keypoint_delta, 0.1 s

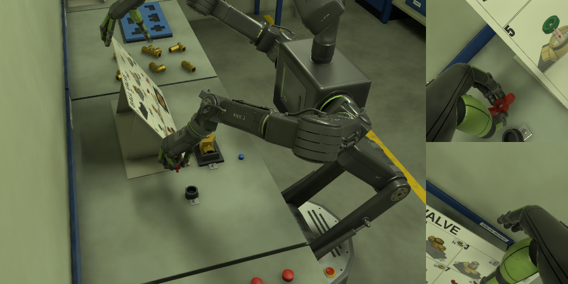R -255 595 1139, 0 100 0, -96 0 -28, 96, tips 15 -12 123, 21 106 124, 4 106 125, -13 107 122, -28 104 102. L -105 833 862, -1 100 0, 99 1 11, 16, tips 16 -34 123, 24 -65 125, 6 -64 124, -10 -42 56, -22 -42 51. Base. Camera 928, -1 66 75, 100 1 0

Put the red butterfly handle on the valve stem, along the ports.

R500500501499501499499500499t500500500 L531484554488499500518500501t501493498i500504499m500503499r500501501l501500500 B500500500
